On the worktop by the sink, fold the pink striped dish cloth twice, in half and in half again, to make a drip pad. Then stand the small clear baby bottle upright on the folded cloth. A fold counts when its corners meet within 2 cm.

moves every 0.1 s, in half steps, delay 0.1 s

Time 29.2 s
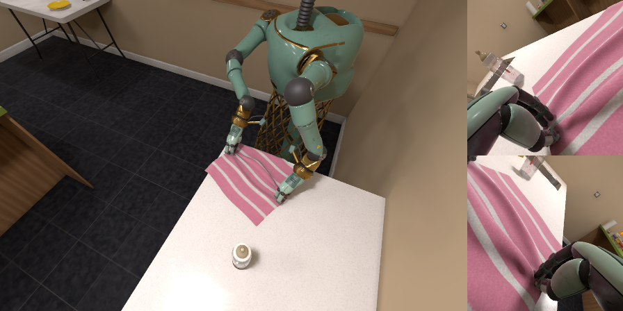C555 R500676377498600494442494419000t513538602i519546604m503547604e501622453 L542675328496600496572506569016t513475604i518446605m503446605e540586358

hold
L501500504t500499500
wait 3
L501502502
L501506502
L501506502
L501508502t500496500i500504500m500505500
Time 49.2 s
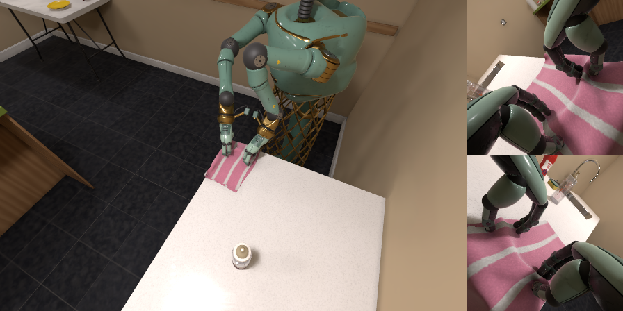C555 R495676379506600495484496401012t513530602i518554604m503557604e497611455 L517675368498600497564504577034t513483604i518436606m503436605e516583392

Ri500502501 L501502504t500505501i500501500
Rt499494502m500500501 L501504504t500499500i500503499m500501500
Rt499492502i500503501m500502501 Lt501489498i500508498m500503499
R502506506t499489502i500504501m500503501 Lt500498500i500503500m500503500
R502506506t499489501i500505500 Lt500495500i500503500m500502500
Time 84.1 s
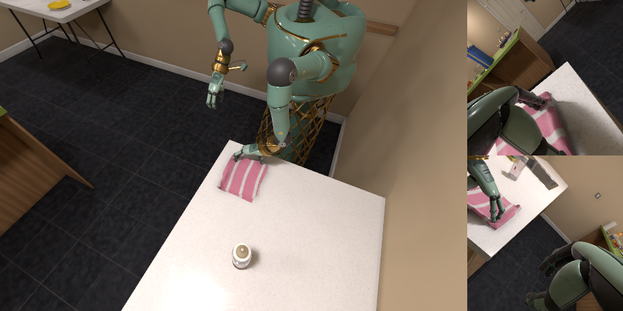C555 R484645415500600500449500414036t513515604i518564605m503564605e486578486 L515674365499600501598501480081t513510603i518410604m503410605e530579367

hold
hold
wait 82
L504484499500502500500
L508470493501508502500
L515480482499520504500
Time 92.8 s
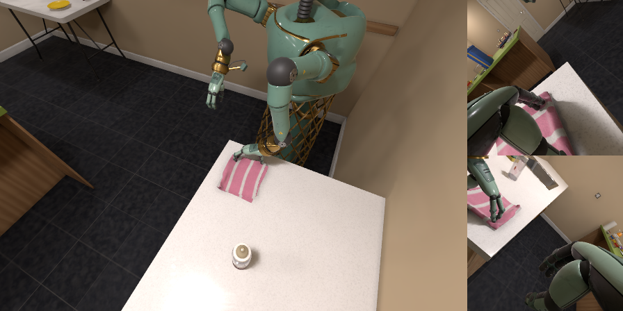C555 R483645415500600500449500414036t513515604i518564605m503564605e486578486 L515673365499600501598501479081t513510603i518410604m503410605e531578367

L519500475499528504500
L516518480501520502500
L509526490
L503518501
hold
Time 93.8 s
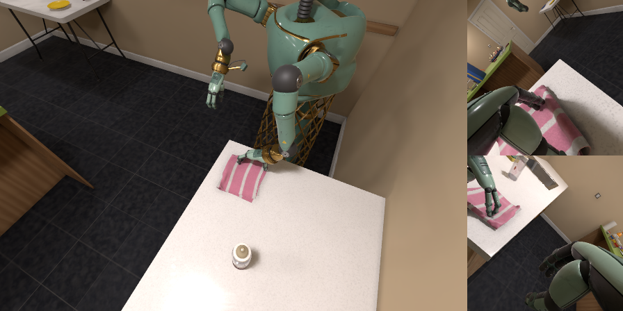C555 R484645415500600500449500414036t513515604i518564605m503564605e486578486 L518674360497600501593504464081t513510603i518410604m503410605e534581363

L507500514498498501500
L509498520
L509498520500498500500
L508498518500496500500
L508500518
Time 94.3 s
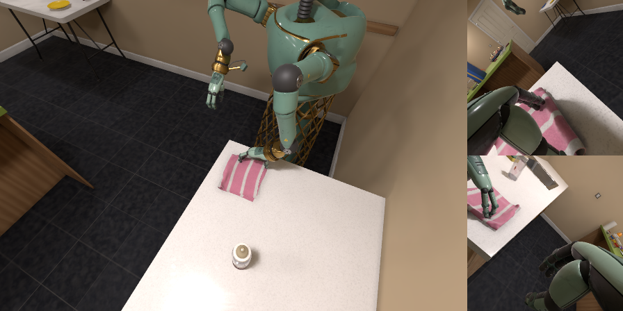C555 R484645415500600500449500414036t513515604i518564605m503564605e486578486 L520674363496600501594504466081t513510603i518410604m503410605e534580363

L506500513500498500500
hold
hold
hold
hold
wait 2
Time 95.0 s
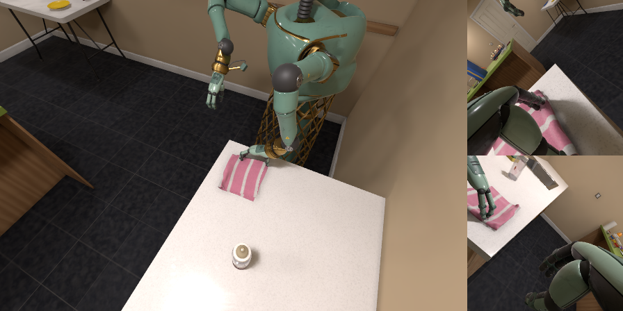C555 R484645415500600500449500414036t513515604i518564605m503564605e486578486 L521674365496600501594504467081t513510603i518410604m503410605e534580363

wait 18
L496482501
L489468498499498498500
L473478495499494496500
L461496490499492496500
L468514494
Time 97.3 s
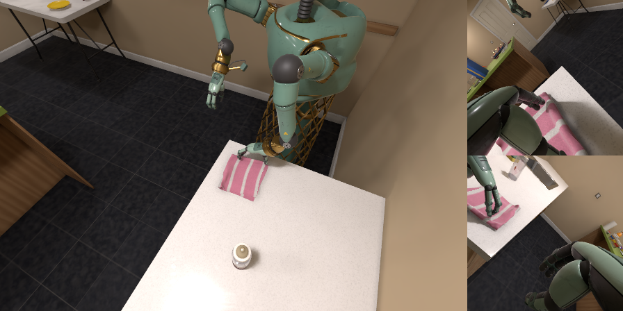C555 R484645415500600500449500414036t513515604i518564605m503564605e486578486 L517670364498600500595502469081t513510603i518410604m503410605e533575366

L487524498500498500500
L502518506500498500500
L509506514500496500500
L512500521500496500500
L512498521500496500500
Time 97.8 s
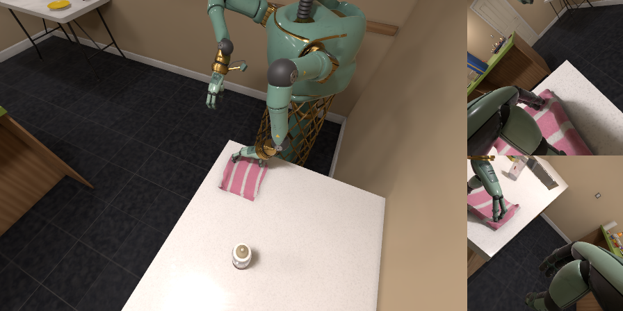C555 R483645415500600500449500414036t513515604i518564605m503564605e487578485 L514674363499600501596501473081t513510603i518410604m503410605e531579367

L511498520500496500500
L510500518498496501500
L510500518500494500500
L510500518
L506500513500498500500
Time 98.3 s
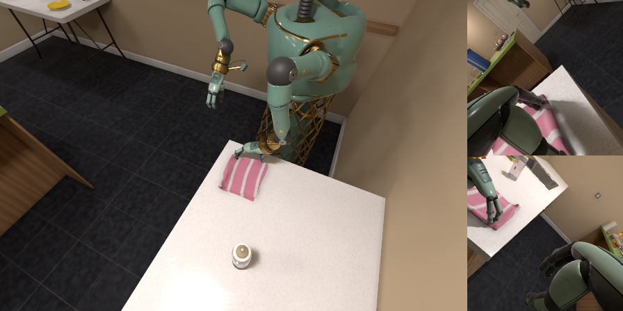C555 R483645415500600500449500414036t513515604i518564605m503564605e486578485 L516674368499600500597501478081t513510603i518410604m503410605e530578368

hold
hold
Li500501500
hold
hold
hold
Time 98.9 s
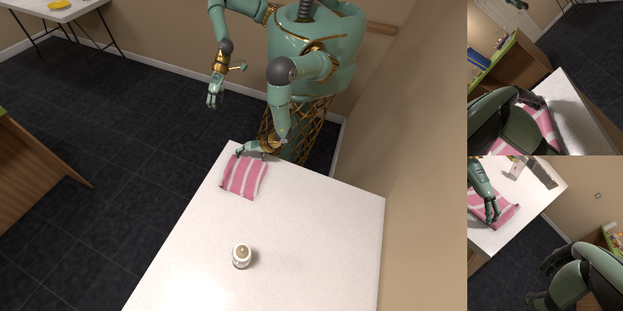C555 R484645415500600500449500414036t513515604i518564605m503564605e486578485 L517674369499600500598501478081t513510603i518411604m503410605e530578368

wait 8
Li500502500
Li499503500
Li499504501
Li500499500
Li501497500
hold
hold
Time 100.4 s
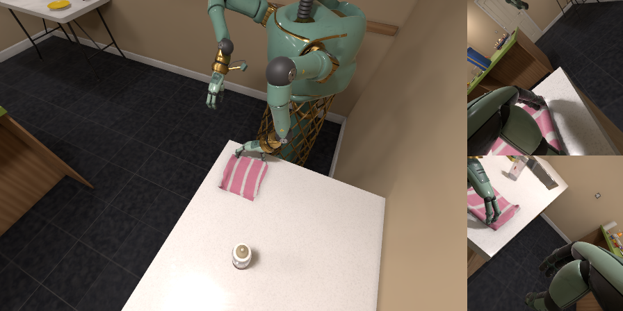C555 R484645415500600500449500414036t513515604i518564605m503564605e486578486 L517674369499600500598501478081t513510603i518411604m503410605e530578368

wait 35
L508498504503500508500
L512496504503502516500
L512494498502504518500
L507494489501504515500
L499498479499504509500
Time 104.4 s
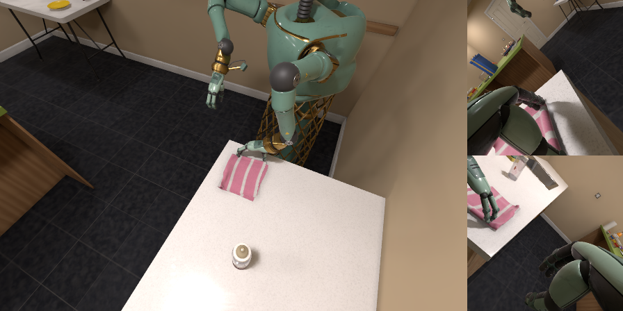C555 R484645415500600500449500414036t513515604i518564605m503564605e486578485 L518673369490599502597510477081t513510603i518411604m503410605e533580364

L490500470497504503500
L485498467496504501500
L484498465496504501500
L486498465494504502500
L488500464494504502500
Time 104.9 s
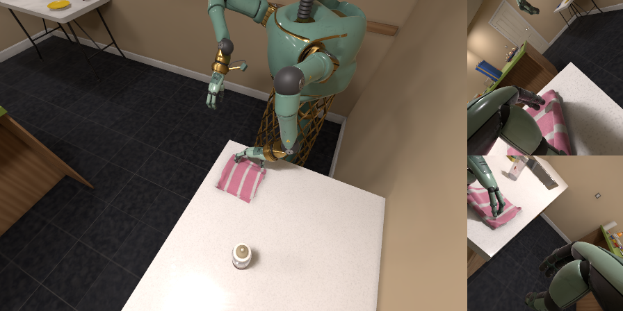C555 R483645415500600500449500414036t513515604i518564605m503564605e486578486 L515673360486599501595514473081t513510603i518411604m503410605e535581362

L488500466495502504500
L488498466493502504500
L490498463493504504500
L490498463495504504500
L492498465495504504500
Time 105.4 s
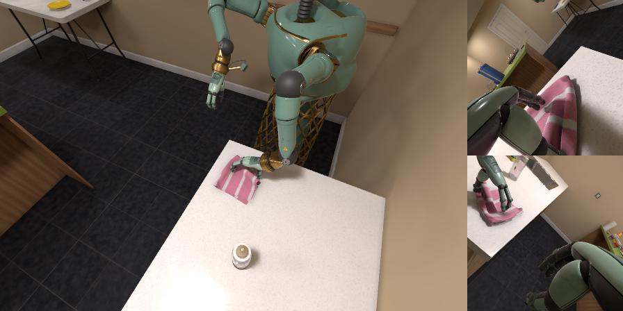C555 R484645415500600500449500414036t513515604i518564605m503564605e486578486 L511673350483598497594515469081t513510603i518411604m503410605e536583360

L492498465495502504500
L492498465495502504500
L493496467
L492488475491500492500
L492482484485498482500t500491501i500507501m500505500
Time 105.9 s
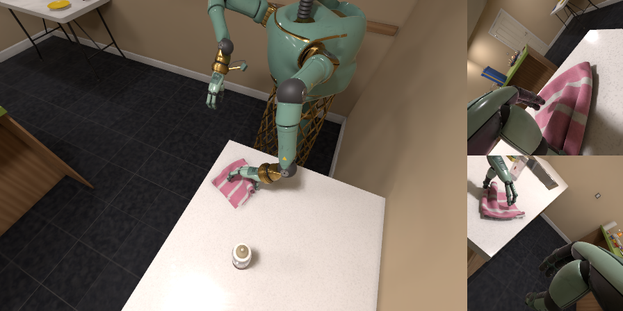C555 R484645415500600500449500414036t513515604i518564605m503564605e486578486 L508673339480598494592517466081t513510603i518411604m503410605e537587358

L496484482486498484500t500483501i500515501m500513500
L502492476490498489500t499484501i500514500m500513500
L510500469t499486500i500512500m500513500
L513504470t500494500i500505500m500512500
L511502483t500495500i500506500m500505500
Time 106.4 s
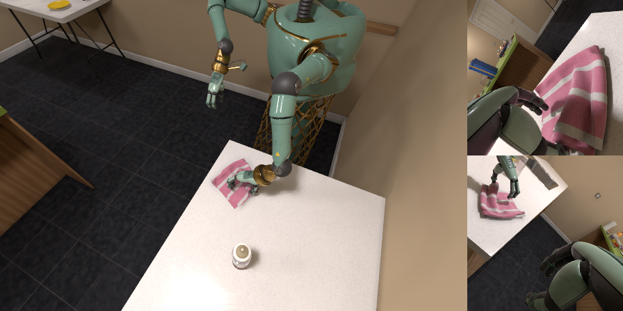C555 R483645415500600500449500414036t513515604i518564605m503564605e486578486 L508670331492599485594502466056t513493604i518427605m503424605e534585361

Lm500505500
L501498504t500496500i500502500m500500501
Lt501490499i500505500m500503500
Lt500498500i500502500m500501500
Lt500502500i499500500m500502500
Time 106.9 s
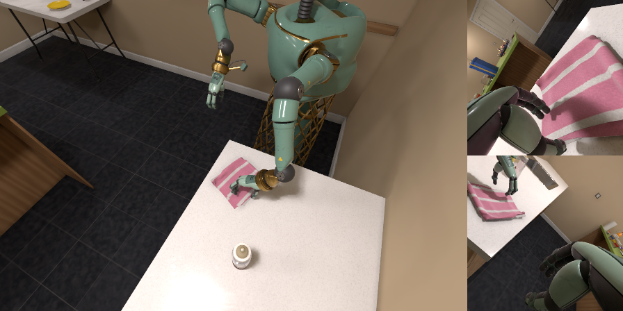C555 R484645415500600500449500414036t513515604i518564605m503564605e486578486 L509670329492598485594503466042t513486604i518433605m503431605e535586360

Li500498500
L501498502500494500500t500497500i500505500m500508500
L498498501502486499500i500507500m500511500
L494498502504478499500i500505500m500505500
L492496503506470498500t500496500i500504500m500505500
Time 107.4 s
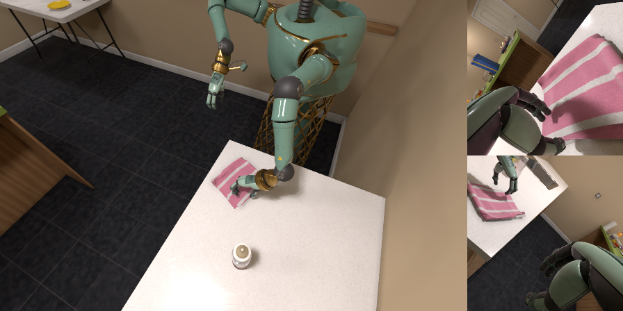C555 R484645415500600500449500414036t513515604i518564605m503564605e486578486 L509670328493599485596503471034t513484604i518437605m503438605e535586360

L492496501508466497500i500504500
L491496499507464496500t500497500
L490496497505464496500t499500500i500501500
L491496499506464498500t500495499i500503499m500502499
L493498498506464498500t500498500i500501500m500499500
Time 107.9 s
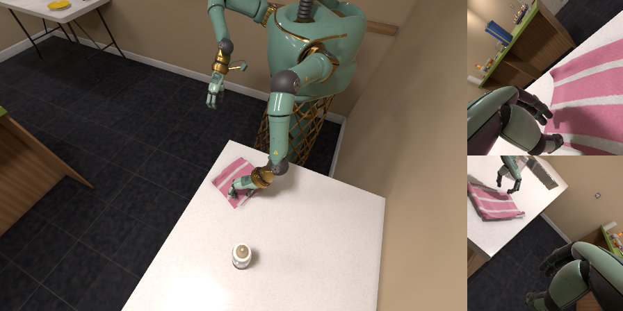C555 R483645415500600500449500414036t513515604i518564605m503564605e486578486 L506670327500599490600500502025t513480604i518443605m503443605e533584363

L493500498506464498500t500495499i500503499m500502499
L491502499506464498500t501489498i500507499m500504499
L491502499506464498500t500499500i500501500m500501500
L491504499506464498500t500503501i500497501m500498501
L491504499508466497500
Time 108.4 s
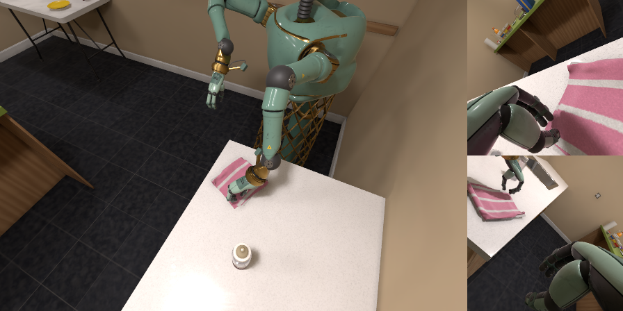C555 R484645415500600500449500414036t513515604i518564605m503564605e486578486 L504670326505600497593497536012t513472603i518448604m503446604e530582366

L493504498507466496500
L495502498505468496500
L496502499504472499500
L496502501502478499500
L499500503502486499500
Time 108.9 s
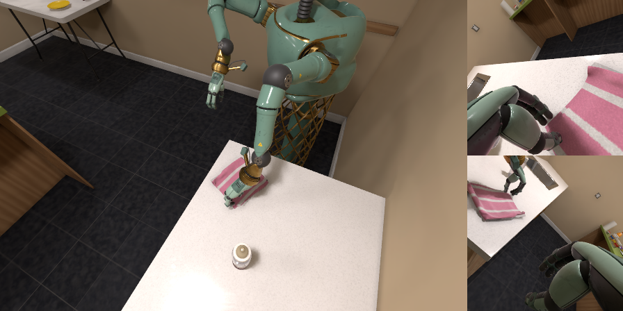C555 R483645415500600500449500414036t513515604i518564605m503564605e486578486 L501671325507600505578491562021t513477604i518443605m503443605e529583367

hold
L504500505
hold
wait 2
L504500507
L508500510
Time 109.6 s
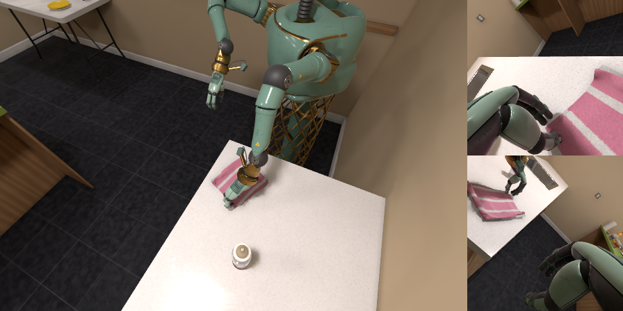C555 R484645415500600500449500414036t513515604i518564605m503564605e486578486 L500672324507600506574491567022t513477604i518443605m503443605e529583367

hold
hold
hold
L502502506
L502508506497500503500
L504510505495500504500
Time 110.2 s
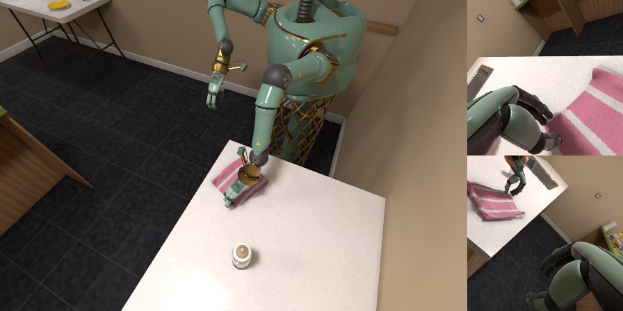C555 R484645415500600500449500414036t513515604i518564605m503564605e486578486 L501672325507600506574491567022t513477604i518443605m503443605e528583368

L504508505
L504508505
L504508505
L504508505
L502508506
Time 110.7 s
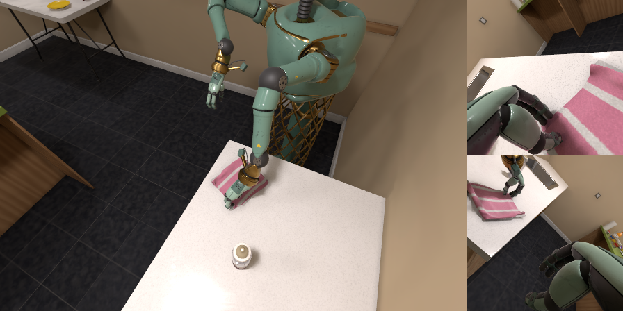C555 R483645415500600500449500414036t513515604i518564605m503564605e486578486 L501674325505600504574493567022t513477604i518443605m503443605e526586369

L502510506
L504498505t500501500
hold
hold
hold
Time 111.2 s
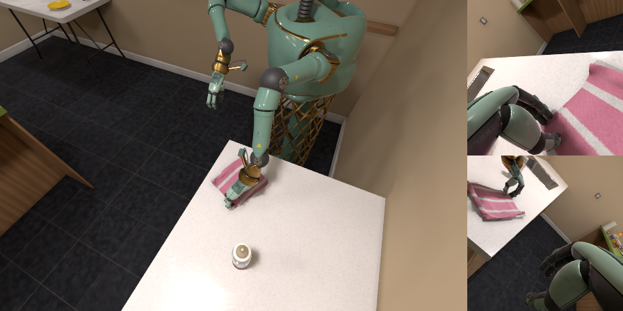C555 R483645415500600500449500414036t513515604i518564605m503564605e486578485 L501675325505600504574493567022t513478604i518444605m503444605e526586369

hold
Lm500499500
L504500505
L502502506504500499500
L502504506506500498500
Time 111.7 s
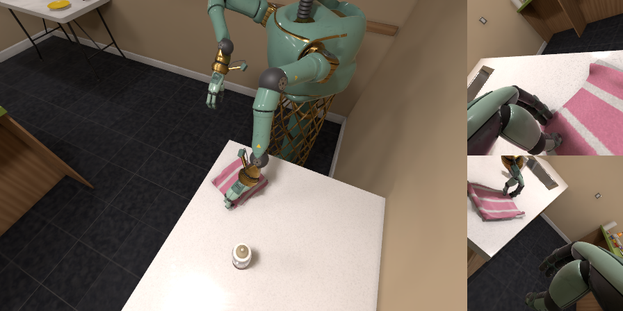C555 R484645415500600500449500414036t513515604i518564605m503564605e486578486 L501675325506600505574493567022t513478604i518443605m503443605e527586368

hold
hold
L504504505
Lt500498500
Lt501490498i500505499m500503499
L504506505t501483495i500510497m500505498
